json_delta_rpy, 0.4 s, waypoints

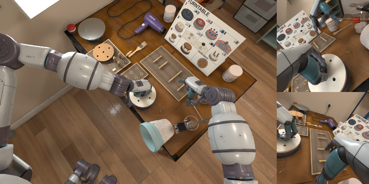R 865 -250 868, -12 13 -99, 74 68 0, 85, tips 21 -14 152, 21 130 153, 9 54 93. L 750 -41 827, 0 0 -100, -85 52 0, 22, tips 21 -37 154, 34 -78 155, 9 -81 154. Base. Camera 481 -184 1695, 29 18 -94, 51 -86 -1

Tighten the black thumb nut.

{"right": {"position": {"x": 0.3, "y": 0.0, "z": -0.2}, "thumb": {"thumb_x": 0.1, "thumb_y": 0.3, "thumb_z": 0.6}, "index": {"index_x": 0.1, "index_y": 0.1, "index_z": 0.0}, "middle": {"middle_x": 0.0, "middle_y": 0.0, "middle_z": 0.1}}, "left": {"position": {"x": -0.4, "y": 0.3, "z": -0.9}, "rotation": {"roll": 0.0, "pitch": -0.1, "yaw": -1.5}, "grip": 0.02, "thumb": {"thumb_x": 4.0, "thumb_y": -33.5, "thumb_z": -12.5}, "index": {"index_x": -3.0, "index_y": 18.0, "index_z": -6.0}, "middle": {"middle_x": -1.0, "middle_y": 16.0, "middle_z": -6.0}}, "base": {"forward": 0.0, "left": 0.1, "turn_left": 0.0}}
